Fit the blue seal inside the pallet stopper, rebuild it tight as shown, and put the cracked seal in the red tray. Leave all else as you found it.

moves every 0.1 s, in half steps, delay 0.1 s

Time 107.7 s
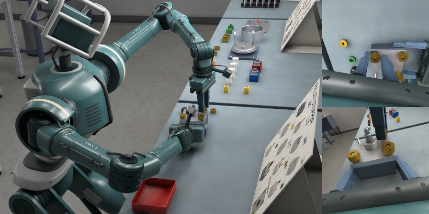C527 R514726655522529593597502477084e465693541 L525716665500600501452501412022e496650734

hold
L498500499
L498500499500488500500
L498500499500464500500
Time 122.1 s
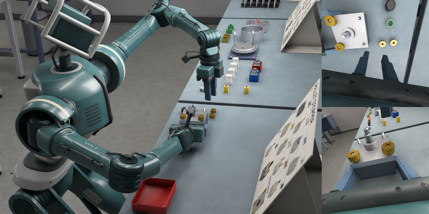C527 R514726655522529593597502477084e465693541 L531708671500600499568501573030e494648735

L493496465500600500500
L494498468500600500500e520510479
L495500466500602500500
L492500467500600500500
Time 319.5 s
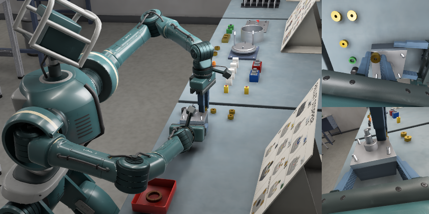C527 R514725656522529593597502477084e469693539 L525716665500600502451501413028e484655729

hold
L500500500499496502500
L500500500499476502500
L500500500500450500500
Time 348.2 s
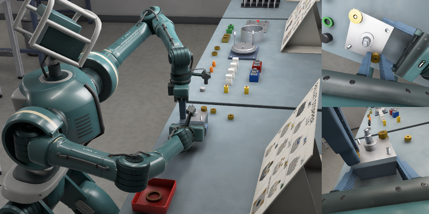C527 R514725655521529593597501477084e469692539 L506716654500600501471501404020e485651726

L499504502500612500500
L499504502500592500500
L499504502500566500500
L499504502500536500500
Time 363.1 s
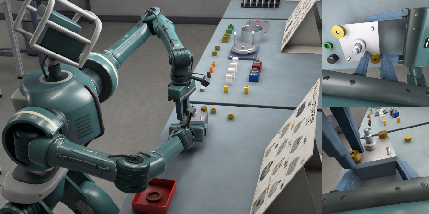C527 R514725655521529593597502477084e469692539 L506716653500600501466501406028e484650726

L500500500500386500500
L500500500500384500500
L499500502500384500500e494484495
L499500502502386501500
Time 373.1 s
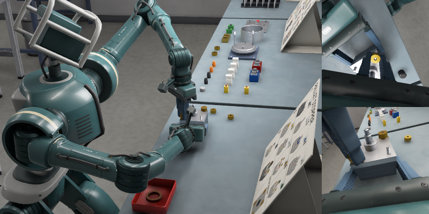C527 R514725655521529593597501477084e469692539 L505716655501600499471501596020e481642722

L500500500500608500500e512526513
L500500500500608500500
L500500500500610500500
L500500500500610500500
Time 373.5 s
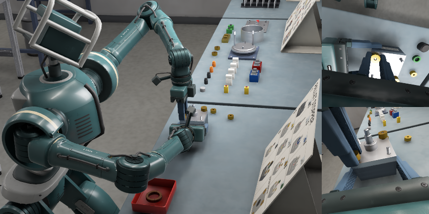C527 R514725655521529593597501477084e469692539 L505716655500600499551501586020e483646724

L500500500500610500500e508522506
L500500500500610500500
L500500500500608500500
L500500500500610500500
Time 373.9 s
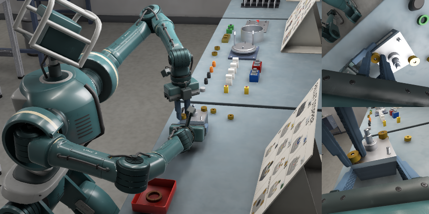C527 R514725656521529593597501477084e469692539 L506717655499600499598501519020e484650726

L500500500500610500500
L500500500500610500500
L500500500500610500500
L500500500500608500500
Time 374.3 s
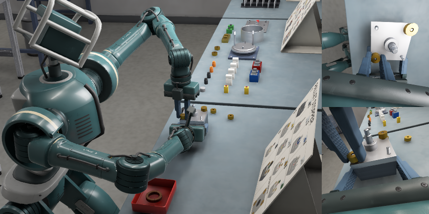C527 R514725656522529593597501477084e469692539 L507717655499600500580501440020e485652726

L500500500500610500500e499492497
L500500500500606500500
L500500500500586500500
L500500500500562500500
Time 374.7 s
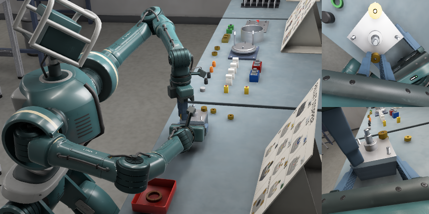C527 R514725656521529593597501477084e469692539 L506717654499600501516501401020e485652726

L500500500500534500500
hold
hold
L500500500500506500500
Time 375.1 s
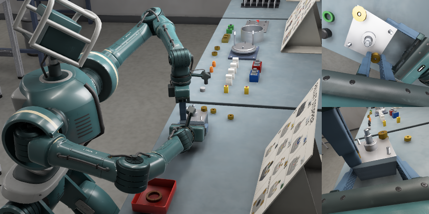C527 R514725655522529593597501477084e469692539 L506717654500600501501501400020e485652726

L500500500500516500500
L500500500500524500500e497494496
L500500500500530500500
L500500500500528500500e497490496
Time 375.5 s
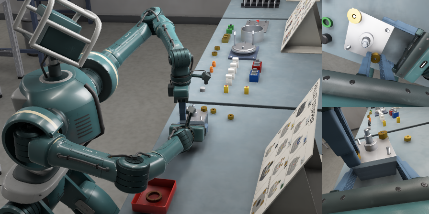C527 R514725655522529593597501477084e469692539 L506717654500600501485501401020e485652726

L500500500500520500500
hold
hold
L500500500500510500500
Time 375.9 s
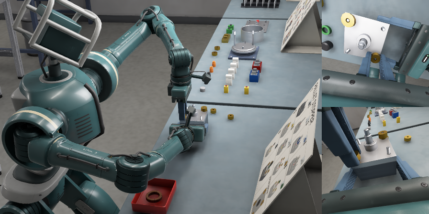C527 R514725655522529593597501477084e469692539 L506717654500600501476501403020e485650726

L502500501500518500500
L500500500500524500500
L500500500500530500500
L500500500500528500500
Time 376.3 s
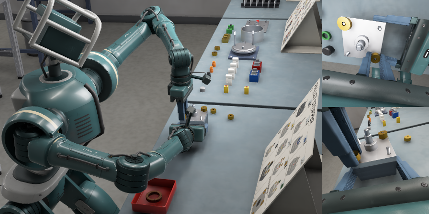C527 R514725655522529593597501477084e469692539 L506717654500600501460501408020e485651726

L500500500500522500500
hold
hold
L500500500500510500500
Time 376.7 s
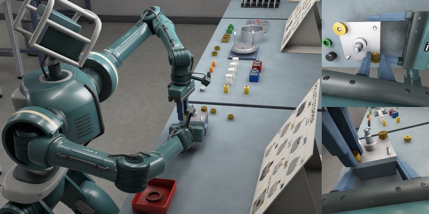C527 R514725655522529593597501477084e469692539 L506717654500600501452501412020e485651726

L500500500500516500500
L500500500500524500500
L500502500500530500500
L500502500500532500500
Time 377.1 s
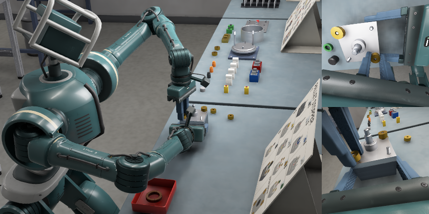C527 R514725655522529593597501476084e469692539 L506717654500600501439501421020e485651726

L500500500500532500500
L500502500500526500500
L500502500500520500500e501510503
hold
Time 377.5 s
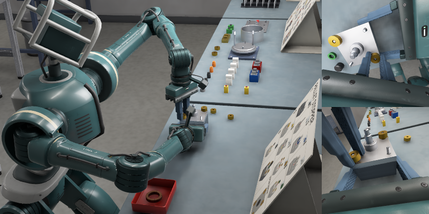C527 R514725655522529593597501476084e469692539 L506717654500600501426501433021e485653726

L500502500500504500500
hold
hold
L500502500500502500515
L500502500500502500509
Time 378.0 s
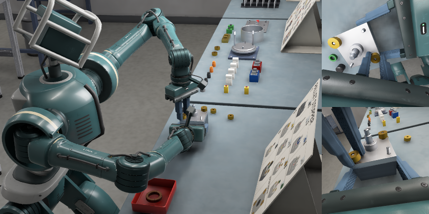C527 R514725655522529593597501477084e469692539 L506717653501600501425501434022e485653726

hold
hold
L500498500
hold
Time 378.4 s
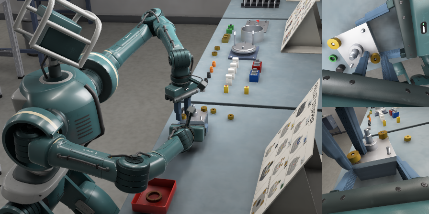C527 R514725655522529593597501477084e469692539 L506717654501600501424501435030e485653726

hold
hold
L500494500500490500500
L500486500500478500500
L500474500500460500500
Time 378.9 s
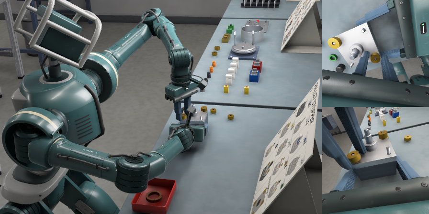C527 R514725655521529593597501477084e469692539 L506716654501600501428501431030e485652726

L500466500500440500500
L500460500500420500500
L502458501500408500500e488476496
L511466505500400500500
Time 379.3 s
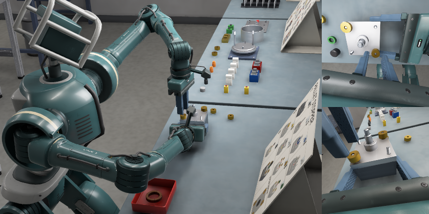C527 R514725655521529593597501477084e469692539 L506708654500600501471501404030e482647726

L521478508500398500500
L528490512500398500500
L532496516500398500500e496492498
L536500518500400500500
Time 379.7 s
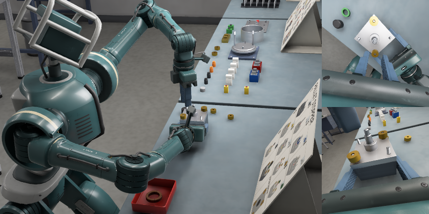C527 R514725655521529593597501477084e469692539 L512704656499600500547501412030e480644726

L537500519500400500500
L538498517500398500500
L538498514502398501500
L538498514502398501500
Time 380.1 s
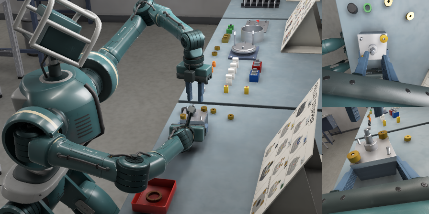C527 R514725655521529593597501477084e469692539 L520704661499600500595501470030e479641724

L537498516501398498500
L537504519501398498500
L540510518500400500500e506496488
L542514519500398500500
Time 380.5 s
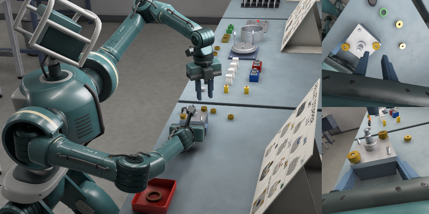C527 R514725655521529593597501477084e469692539 L528704665499600500589501546030e480638721

L542516519500398500500e512504490
L540518518500400500500e515510492
L540520518501400498500e516516495
L538518517501400498500e517516493
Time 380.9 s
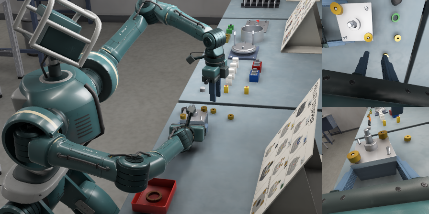C527 R514725655522529593597501477084e469692539 L536708669499600499531501595030e483640718

L538516517500398500500
L540520518500398500500e518514491
L538524517501402498500
L525540513501412498500
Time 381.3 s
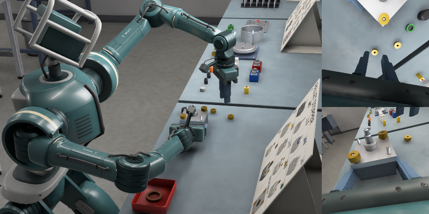C527 R514725655522529593597501477084e469692539 L545712673500600499456501590030e487642716

L513554505500426500500
L505558503498442499500
L504552502499456497500
L500540500500474500500
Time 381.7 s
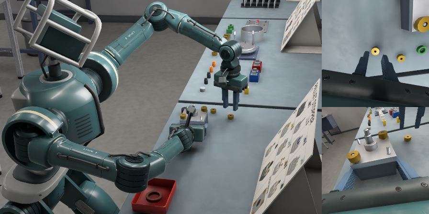C527 R514725655521529593597501477084e469692539 L548724674501600500417501556030e490645713

L498530499500490500500
L498522499
L500514500
L500506500
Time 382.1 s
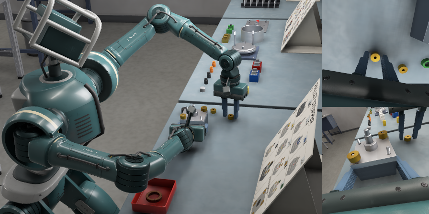C527 R514725655521529593597501477084e469692539 L547730673501600500413501549030e491646713

hold
hold
hold
L500500500500500500470
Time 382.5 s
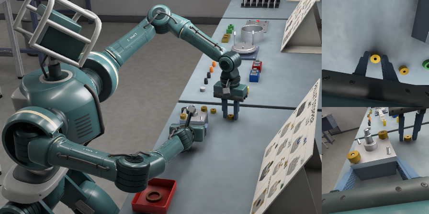C527 R514725655521530593597501477084e469692539 L547730673501600500413501549030e491646713

hold
hold
hold
hold
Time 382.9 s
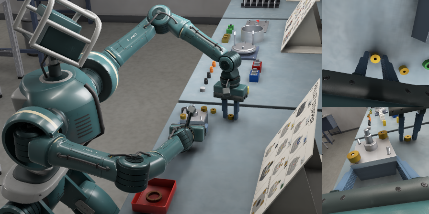C527 R514725655521529593597501477084e469692539 L548731673501600500413501549030e491646713

hold
hold
hold
hold
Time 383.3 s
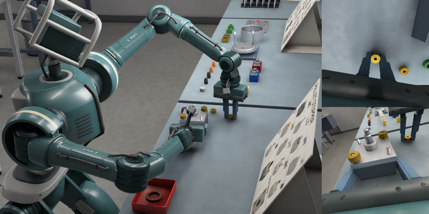C527 R514725655521529593597501477084e469692539 L548731673501600500413501549020e491646713

hold
L500486500
L499470497
L496454494500498500500e490498511
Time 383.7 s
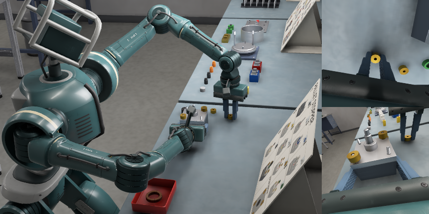C527 R514725655521530593597501477084e469692539 L548729673501600500413501549020e490645713

L491442491500494500500
L474444480500482500500e482482509
L456448462500472500500e484482510
L447456455502468501500e487486509
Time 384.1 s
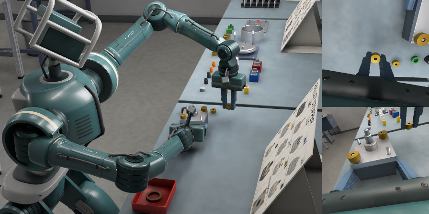C527 R514725655521530593597501477084e469692539 L543717669502600500408502540020e487642716

L446462452500468500500e488488505
L445474454499470502500
L446488457499472502500
L447498458500474500500e495488493
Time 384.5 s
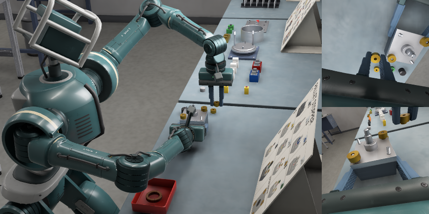C527 R514725655521529593597501477084e469692539 L531710659501600500402501517020e484638715

L451502460500476500500e503502499
L460508469499480502500
L470510476499486502500
L483510485500492500500
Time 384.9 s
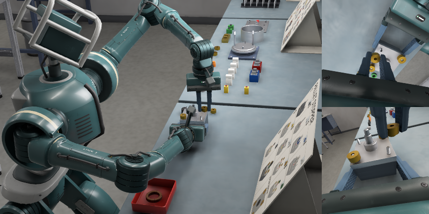C527 R514725655521529593597501477084e469692539 L522711651501600501400501501020e484638714

L494508495
hold
hold
hold
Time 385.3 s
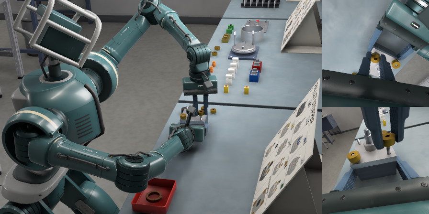C527 R514725655521530593597502477084e469692539 L520712650501600501400501498020e484637713

L500500500
L502502501
L499504502
L499504502
L499504502
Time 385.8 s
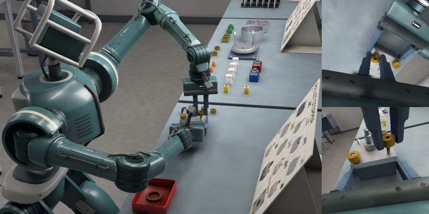C527 R514725655521530593597501477084e469692539 L520713650501600501400501498020e485638713

L498506499
L498506499
L500506500
L500508500
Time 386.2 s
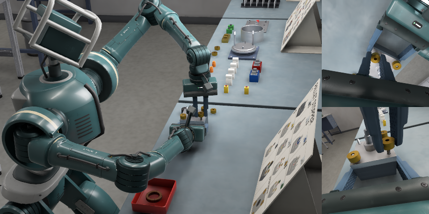C527 R514725655521529593597502477084e469692539 L520714650501600501400501498020e485638713

L500508500
L500506500
hold
hold
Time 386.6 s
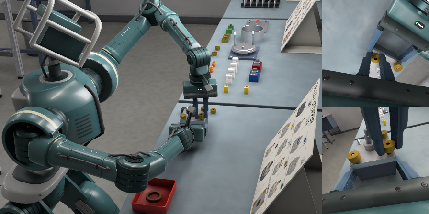C527 R514725655521529593597501477084e469692539 L520716650501600501400501498020e485638713

L501500498
hold
hold
L501500498500524500500
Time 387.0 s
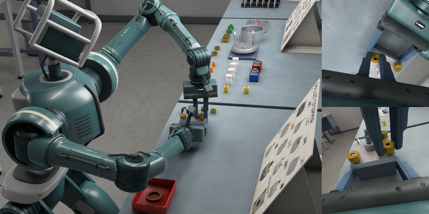C527 R514725655521530593597502477084e469692539 L520716650501600501400501498020e485638713

L500500500500552500500
L500500500498580499500e509524513
L501500498500602500500
L500500500500612500500
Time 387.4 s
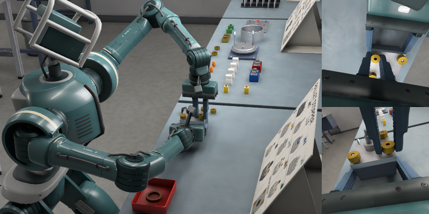C527 R514725655521530593597502477084e469692539 L520716651501600500415501553020e487642715

L500500500499616502500
L500500500499616502500e510526512
L498500499500614500500
L498500499500612500500
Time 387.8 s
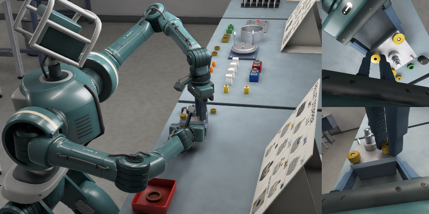C527 R514725655521529593597501477084e469692539 L520716651501600499487501599020e489647717

L498500499499614502500e507522508
L498500499500614500500
L497500501500614500500
L499500502500616500500e500500500
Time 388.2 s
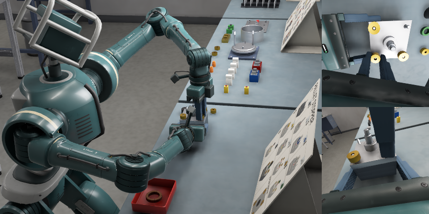C527 R514725655522529593597501477084e469692539 L521716652500600499567501574020e490651719

L499500502500614500500
L500500500500612500500
L500500500502614501500e499498497
L499500502500614500500
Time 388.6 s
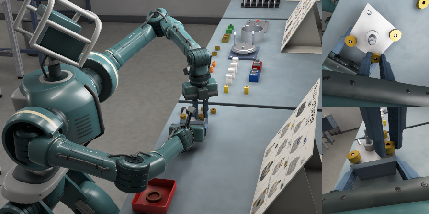C527 R514725655521529593597501477084e469692539 L521716651499600500600501496020e490651719

L499500502500614500500e499498502
L499500502500614500500
L500500500500614500500
L500500500500614500500e499494497
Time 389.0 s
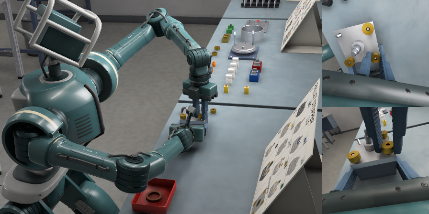C527 R514725656521529593597501477084e469692539 L521716651499600500561501421020e490652719

L500500500500614500500
L500500500500614500500
L500500500500610500500e496496498
L500500500500590500500
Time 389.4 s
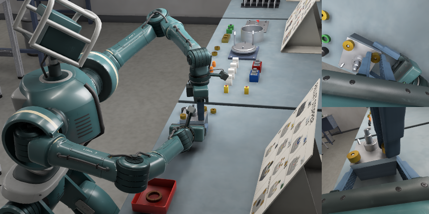C527 R514725656521529593597501477084e469692539 L521716650500600501480501402020e490651719

L500500500500564500500
L500500500500534500500
hold
hold
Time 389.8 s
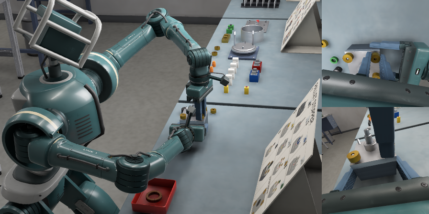C527 R514725656521529593597501477084e469692539 L521716650500600501452501413020e490651719

L500500500500500500514
L500500500500500500508
hold
hold
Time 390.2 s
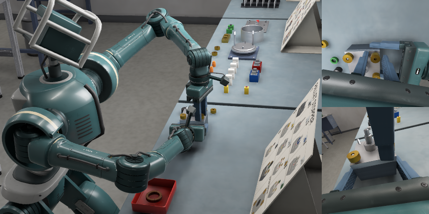C527 R514725656521529593597501477084e469692539 L521716650500600501452501413028e490651719

L500500500500496500500
L500500500500476500500
L500498500500450500500
L500498500500420500500
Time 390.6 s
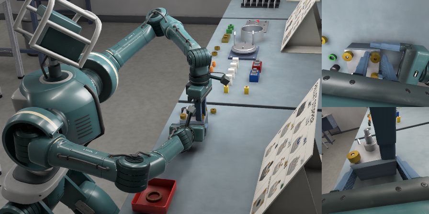C527 R514725656521529593597501477084e469692539 L521716650500600501469501405028e490650718

L500500500500398500500
L500500500500390500500
L498500499500386500500
L498500499500384500500
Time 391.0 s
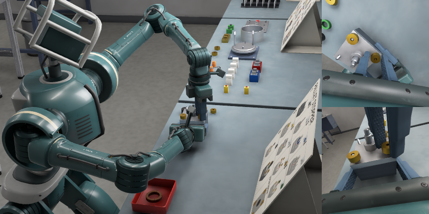C527 R514725655521529593597502477084e469692539 L521716651499600500549501413028e488645717

L500500500500386500500e496482491
L500500500502386501500
L500500500502386501500
L500500500500386500500e496494498
